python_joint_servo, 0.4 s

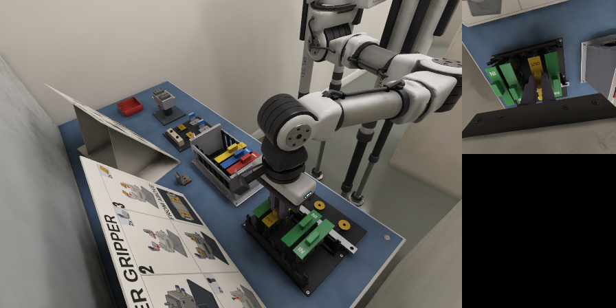R joints -72 91 81 91 -92 -99 162, 730 249 113, 0 -1 -100, -2 -100 1, 11. Torso joints 634. Base. Camera 940 424 535, -39 -62 -68, -77 62 -12
arm.servo_j([-1.264, 1.593, 1.409, 1.591, -1.604, -1.728, 2.833])
arm.gripper.move(0.011)
torso.move(0.634)
base.move(0.000, 0.000, 0.000)

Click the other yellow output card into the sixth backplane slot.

arm.servo_j([-1.252, 1.647, 1.361, 1.564, -1.653, -1.777, 2.834])
arm.gripper.move(0.000)
torso.move(0.635)
